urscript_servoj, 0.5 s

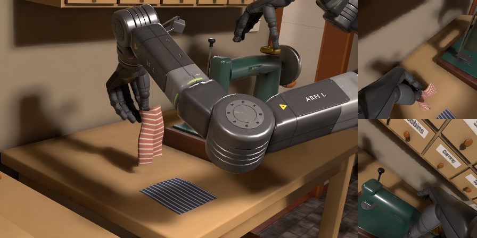R joints 112 17 -69 104 -110 108 -100, 472 1 272, 0 0 -100, 100 0 0, 96, tips 15 -12 123, 21 106 124, 4 106 125, -13 107 122, -28 104 102. L joints 63 64 -30 89 88 -90 4, 506 382 129, -26 -21 -94, -93 33 18, 0, tips 15 -43 124, 22 -51 126, 4 -48 126, -12 -47 122, -28 -49 109. Torso joints 190. Camera -182 1167 445, 58 -76 -29, -78 -62 10
servoj([1.9485, 0.2893, -1.2086, 1.8189, -1.9204, 1.8791, -1.7416]) # right
rq_move(0) # right
set_thumb([0.015, -0.012, 0.123]) # right
set_index([0.021, 0.106, 0.124]) # right
set_middle([0.004, 0.106, 0.125]) # right
set_ring([-0.013, 0.107, 0.122]) # right
set_little([-0.028, 0.104, 0.102]) # right
servoj([1.0962, 1.1085, -0.5233, 1.5456, 1.5442, -1.5630, 0.0673]) # left
rq_move(255) # left
set_thumb([0.015, -0.043, 0.124]) # left
set_index([0.022, -0.051, 0.126]) # left
set_middle([0.004, -0.048, 0.126]) # left
set_ring([-0.012, -0.047, 0.122]) # left
set_little([-0.028, -0.049, 0.109]) # left
set_torso([0.190])

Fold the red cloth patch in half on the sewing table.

servoj([1.9463, 0.2903, -1.2100, 1.8187, -1.9218, 1.8774, -1.7425]) # right
servoj([0.6695, 1.2742, -0.2355, 1.6630, 1.7837, -1.1377, -0.0286]) # left
set_thumb([0.017, -0.060, 0.116]) # left
set_index([0.020, -0.040, 0.121]) # left
set_middle([0.005, -0.042, 0.122]) # left
set_ring([-0.012, -0.048, 0.122]) # left
